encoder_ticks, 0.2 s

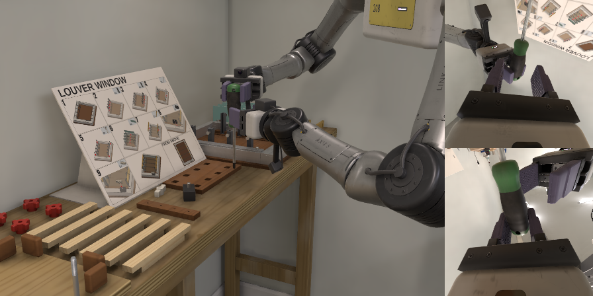R joints 5 55 -40 121 146 -21 -103, 382 -144 246, 37 93 0, -93 37 0, 33. L joints 22 26 -71 113 -28 -9 56, 362 -96 204, 42 -91 0, 91 42 0, 52. Torso joints 586. Base. Camera 527 1003 453, -10 -95 -28, -99 10 0
2110,2674,1596,3429,3710,1810,873,33,2294,2338,1245,3330,1733,1948,2685,52,586,0,0,2048

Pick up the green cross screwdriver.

2111,2674,1596,3429,3711,1809,873,24,2296,2334,1244,3326,1734,1946,2685,52,586,0,0,2048
